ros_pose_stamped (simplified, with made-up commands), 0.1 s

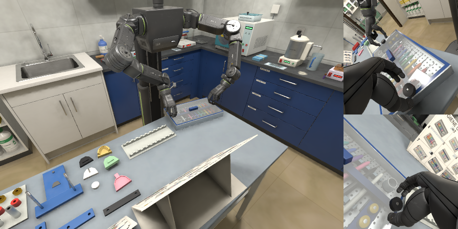R 389 -163 59, 0 0 -100, 98 -19 0, 42, tips 12 12 104, 20 67 105, 5 67 105, -8 34 56, -18 33 50. L 461 130 68, 0 1 -100, 28 96 0, 42, tips 12 -12 104, 20 -67 106, 6 -67 105, -8 -33 55, -18 -32 50. Base. Camera 1024 -654 647, -63 49 -60, 61 79 0
right_pose: {position: {x: 0.3892, y: -0.1626, z: 0.0591}, orientation: {x: 0.771, y: 0.637, z: -0.001, w: 0.001}}
right_gripper: {position: 0.0422}
right_thumb: {thumb_x: 0.0124, thumb_y: 0.0121, thumb_z: 0.1041}
right_index: {index_x: 0.0201, index_y: 0.0666, index_z: 0.1054}
right_middle: {middle_x: 0.0050, middle_y: 0.0672, middle_z: 0.1051}
right_ring: {ring_x: -0.0083, ring_y: 0.0338, ring_z: 0.0557}
right_little: {little_x: -0.0176, little_y: 0.0332, little_z: 0.0500}
left_pose: {position: {x: 0.4610, y: 0.1296, z: 0.0681}, orientation: {x: -0.143, y: -0.990, z: -0.002, w: 0.002}}
left_gripper: {position: 0.0421}
left_thumb: {thumb_x: 0.0122, thumb_y: -0.0120, thumb_z: 0.1043}
left_index: {index_x: 0.0204, index_y: -0.0668, index_z: 0.1057}
left_middle: {middle_x: 0.0056, middle_y: -0.0666, middle_z: 0.1052}
left_ring: {ring_x: -0.0079, ring_y: -0.0334, ring_z: 0.0553}
left_little: {little_x: -0.0176, little_y: -0.0325, little_z: 0.0504}
base: {forward: 0.0000, left: 0.0000, turn_left: 0.000}

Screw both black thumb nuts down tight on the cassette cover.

right_pose: {position: {x: 0.3895, y: -0.1630, z: 0.0585}, orientation: {x: 0.771, y: 0.637, z: 0.000, w: 0.001}}
right_gripper: {position: 0.0423}
right_thumb: {thumb_x: 0.0119, thumb_y: 0.0116, thumb_z: 0.1039}
right_index: {index_x: 0.0195, index_y: 0.0667, index_z: 0.1051}
right_ring: {ring_x: -0.0084, ring_y: 0.0340, ring_z: 0.0559}
right_little: {little_x: -0.0174, little_y: 0.0332, little_z: 0.0501}
left_pose: {position: {x: 0.4614, y: 0.1290, z: 0.0583}, orientation: {x: -0.119, y: -0.993, z: 0.001, w: 0.000}}
left_gripper: {position: 0.0422}
left_thumb: {thumb_x: 0.0123, thumb_y: -0.0121, thumb_z: 0.1043}
left_index: {index_x: 0.0204, index_y: -0.0670, index_z: 0.1057}
left_middle: {middle_x: 0.0055, middle_y: -0.0669, middle_z: 0.1056}
left_ring: {ring_x: -0.0080, ring_y: -0.0342, ring_z: 0.0543}
left_little: {little_x: -0.0174, little_y: -0.0325, little_z: 0.0505}
base: {forward: 0.0000, left: -0.0001, turn_left: -0.001}
